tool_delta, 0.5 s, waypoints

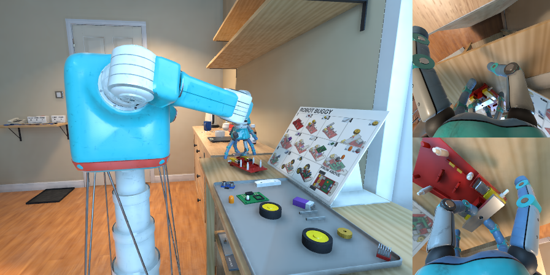R 152 249 943, 0 100 1, -38 0 92, 18, tips 0 -17 110, 75 0 122, 0 15 110, -75 0 122. L 184 201 1095, 0 100 0, 85 0 53, 33, tips 0 23 123, 95 0 109, 0 -23 123, -100 0 105. Base. Camera 1111, 0 17 98, 100 1 0

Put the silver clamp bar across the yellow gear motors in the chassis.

R500500502500500500485t500506496i500500500m500491494r500500500 L500500500500500500499t500500499i503500497m500500500r500500500 B500500500
